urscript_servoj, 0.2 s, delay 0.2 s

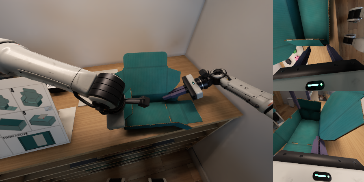R joints 55 47 -65 70 -49 73 -91, 502 -155 44, -7 87 -49, 100 8 -1, 3. L joints 101 24 -105 128 -104 82 24, 367 71 84, 29 4 -96, -95 -14 -29, 72. Torso joints 329. Base. Head 0 49. Camera 148 0 496, 66 0 -75, 0 -100 0
servoj([0.9529, 0.8242, -1.1301, 1.2179, -0.8623, 1.2714, -1.5873]) # right
rq_move(250) # right
servoj([1.7593, 0.4179, -1.8247, 2.2338, -1.8181, 1.4370, 0.4170]) # left
rq_move(111) # left
set_torso([0.329])
set_base([0.000, 0.000, 0.0000])
set_head([0.0014, 0.8492])

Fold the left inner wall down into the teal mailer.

servoj([0.9512, 0.8275, -1.1308, 1.2249, -0.8662, 1.2608, -1.5837]) # right
rq_move(255) # right
servoj([1.7612, 0.4234, -1.8282, 2.2142, -1.8289, 1.4320, 0.3882]) # left
rq_move(137) # left
set_base([0.000, 0.000, -0.0001])
